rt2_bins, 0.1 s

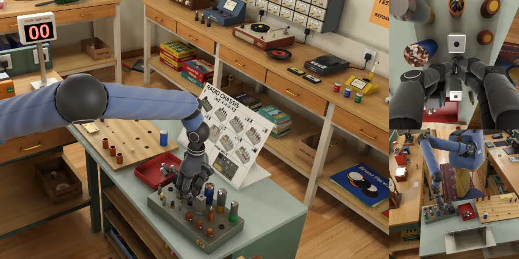R 180 -943 102, 2 2 -100, -71 70 0, 5, tips 0 -15 176, 15 13 178, -15 13 178. Base. Camera -1026 -982 1127, 85 3 -53, 8 -99 6

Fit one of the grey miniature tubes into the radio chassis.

0 128 128 129 128 128 128 255 128 127 129 128 128 128 128 128 128 128 128 128
